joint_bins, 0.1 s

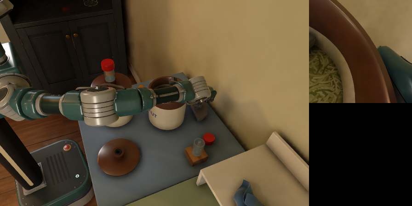R joints -64 133 43 52 150 -48 -48, 701 -381 803, 7 3 -100, 87 49 8, 6, tips 15 32 124, 15 62 125, 7 45 63, -10 43 56, -22 42 51. Torso joints 444. Camera 200 -848 1491, 35 59 -72, 87 -50 1

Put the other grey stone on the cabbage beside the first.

128 128 128 127 128 127 128 0 128 128 128 128 128 128 128 128 128 128 128 128 128 128 128 128
